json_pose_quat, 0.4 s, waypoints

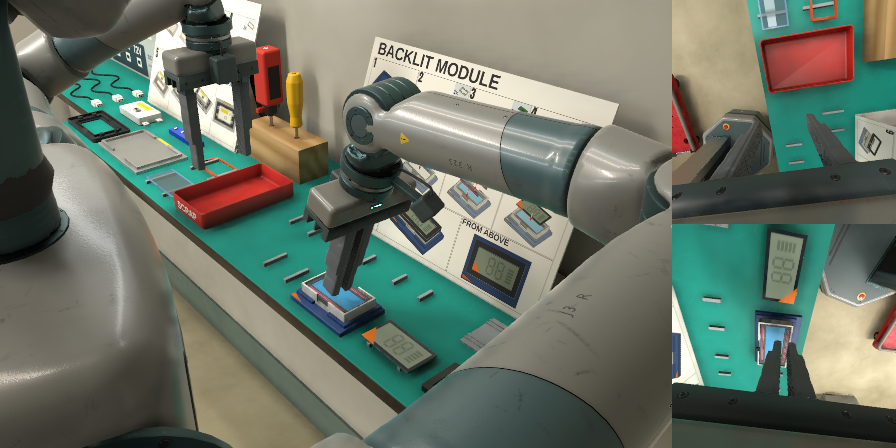R 385 266 60, -9 27 -96, -98 -21 4, 10. L 319 541 147, 0 0 -100, 97 23 0, 70. Camera 90 -356 550, 37 78 -50, 90 -43 -1
{"right": {"position": [0.385, 0.266, 0.060], "rotation": [0.074, -0.770, 0.622, 0.121], "gripper": 0.010}, "left": {"position": [0.319, 0.541, 0.147], "rotation": [0.000, 0.620, 0.785, 0.000], "gripper": 0.070}}

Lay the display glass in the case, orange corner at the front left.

{"right": {"position": [0.418, 0.184, 0.060], "rotation": [0.095, -0.757, 0.637, 0.113], "gripper": 0.050}, "left": {"position": [0.320, 0.540, 0.147]}}
